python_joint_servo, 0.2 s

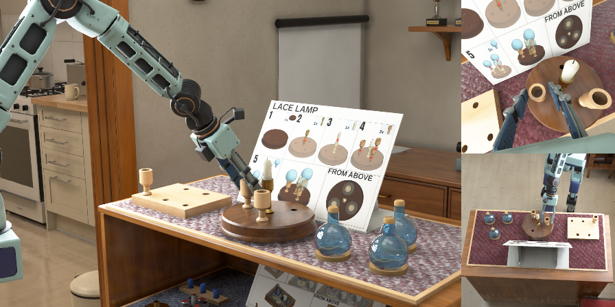R joints -19 33 -18 104 48 13 136, 679 62 113, 58 7 -81, 11 -99 0, 52. Torso joints 430. Camera -153 -1380 546, 47 86 -21, 87 -48 -2
arm.servo_j([-0.328, 0.568, -0.307, 1.812, 0.838, 0.219, 2.378])
arm.gripper.move(0.052)
torso.move(0.430)

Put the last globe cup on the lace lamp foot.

arm.servo_j([-0.324, 0.524, -0.294, 1.871, 0.843, 0.197, 2.360])
